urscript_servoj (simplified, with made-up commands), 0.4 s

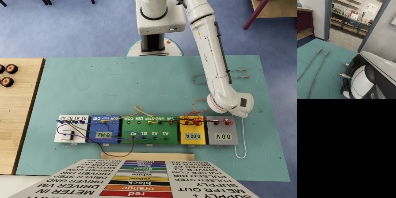R joints -16 55 62 -114 -76 125, 668 338 4, -28 6 -96, 22 98 -1, 5, tips 24 47 155, 26 85 157, 9 61 106, -14 57 93, -30 55 85. Torso joints 495. Base. Camera 884 -65 774, -32 -2 -95, 8 100 -5
servoj([-0.2737, 0.9608, 1.0907, -1.9916, -1.3284, 2.1769])
rq_move(246)
set_thumb([0.024, 0.047, 0.155])
set_index([0.026, 0.085, 0.157])
set_middle([0.009, 0.061, 0.106])
set_ring([-0.014, 0.057, 0.093])
set_little([-0.030, 0.055, 0.085])
set_torso([0.495])
set_base([0.000, 0.000, 0.0000])

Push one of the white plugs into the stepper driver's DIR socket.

servoj([-0.2820, 1.0177, 1.0019, -1.9867, -1.4056, 2.1871])
set_index([0.025, 0.086, 0.157])
set_middle([0.008, 0.062, 0.105])
set_little([-0.031, 0.056, 0.084])
set_base([0.000, 0.000, 0.0002])
